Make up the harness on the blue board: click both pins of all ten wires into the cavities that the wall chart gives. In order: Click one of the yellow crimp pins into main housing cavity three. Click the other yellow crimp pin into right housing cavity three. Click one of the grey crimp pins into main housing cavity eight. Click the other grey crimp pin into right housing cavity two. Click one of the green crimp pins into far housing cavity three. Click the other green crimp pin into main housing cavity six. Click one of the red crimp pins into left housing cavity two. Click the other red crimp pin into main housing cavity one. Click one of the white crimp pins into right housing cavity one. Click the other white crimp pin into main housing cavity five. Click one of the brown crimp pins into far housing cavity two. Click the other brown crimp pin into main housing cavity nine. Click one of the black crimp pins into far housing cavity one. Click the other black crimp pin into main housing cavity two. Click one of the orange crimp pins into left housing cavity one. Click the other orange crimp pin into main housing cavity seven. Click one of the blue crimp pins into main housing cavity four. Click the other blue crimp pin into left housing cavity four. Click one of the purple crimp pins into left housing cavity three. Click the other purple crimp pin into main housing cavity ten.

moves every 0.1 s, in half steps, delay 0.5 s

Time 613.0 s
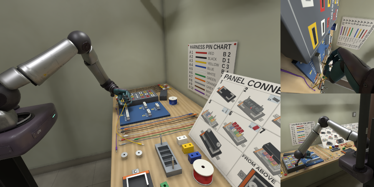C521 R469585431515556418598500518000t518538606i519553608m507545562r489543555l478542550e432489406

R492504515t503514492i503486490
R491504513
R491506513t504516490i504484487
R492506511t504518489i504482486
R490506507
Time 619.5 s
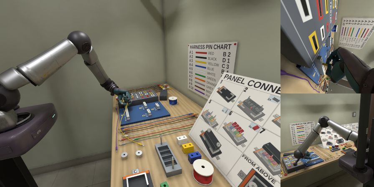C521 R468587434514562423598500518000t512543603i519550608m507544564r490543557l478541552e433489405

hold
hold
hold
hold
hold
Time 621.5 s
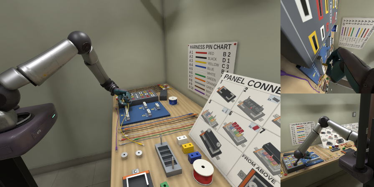C521 R468587433514562423598500518000t511543603i519550607m507545563r490543557l478541552e433489405

hold
hold
hold
hold
hold
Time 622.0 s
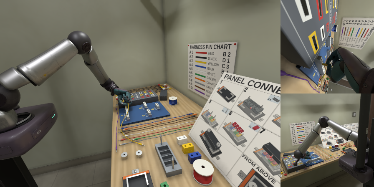C521 R468587433514562423598500518000t511543603i519550607m507545563r490543557l478541552e433489405

hold
hold
hold
hold
hold
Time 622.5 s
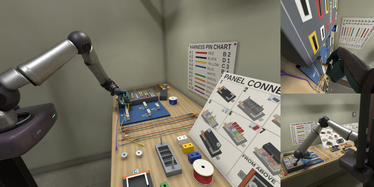C521 R468587433514562423598500517000t511543603i519549607m507545563r490543557l478541552e433489405

hold
hold
hold
Rt508513492m500500499r500501499
Rt508513493
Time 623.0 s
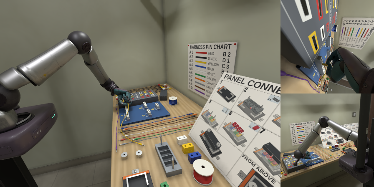C521 R468587433514562423598500517000t511543603i519549607m507545563r490543557l478541552e433489405

hold
hold
hold
hold
hold
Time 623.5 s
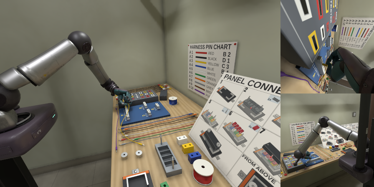C521 R469587433514562423598500517000t512545602i520548606m507545563r490543556l478541551e433489405

hold
hold
hold
hold
hold
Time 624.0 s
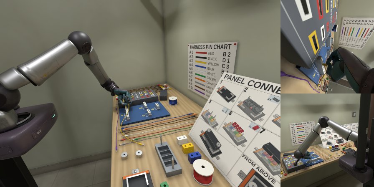C521 R469587433514562423598500517000t512546603i520548606m507545562r490543556l478541551e433489405

hold
R491496500
R491488500i503485489
R490484502t507507496i502491493m500500502r500499502l501500501
R491482509t505496501i500503499m499499507r500499503l501498503
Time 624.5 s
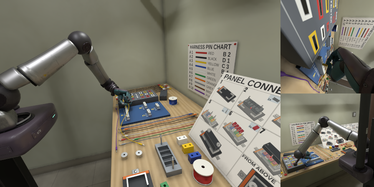C521 R469587433514562423598500517000t512546603i520548606m507545562r490543556l478541551e433489405

R491476518t503488503i498512501r500498508l501498507
R491464528t504487503i498514501m499499509r500498507
R492438535t506488502i498512500e487480502
R493414532504500498500t503495501m500499504r500499503l500500502e485464492
R499420507513508494500t502499500i500501500m500500502e490454474
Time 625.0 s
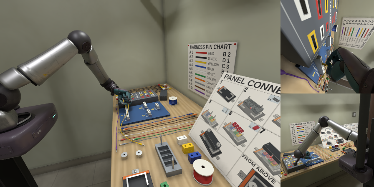C521 R468587433514562422598500518000t512546603i520548607m507545563r490543556l478541551e433488405

R504438480525516488500i500498500e496448460
R507460459533522485500e503450450
R509470449538526482500
R511478444539526484500i500499500
R510484442539528484500
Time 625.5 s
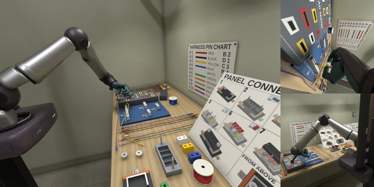C521 R467576439514562423598500518007t518531606i518564607m506543574r490540565l479539559e430485405

R510490442537530485500
R510494442537530485500
R511498439535532486500
R511500439536532487500
R511502439534534488500e502476448
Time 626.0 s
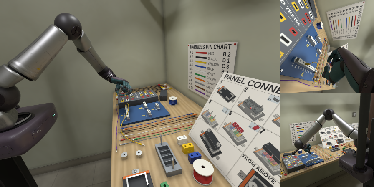C521 R468569433511576436599488502005t518532606i518562608m506543574r490540566l479539559e430474395

R511504439534534488500e503478450
R511504439532534489500e501480451
R511504439532536489500
R511504439531538490500
R511504439531538490500
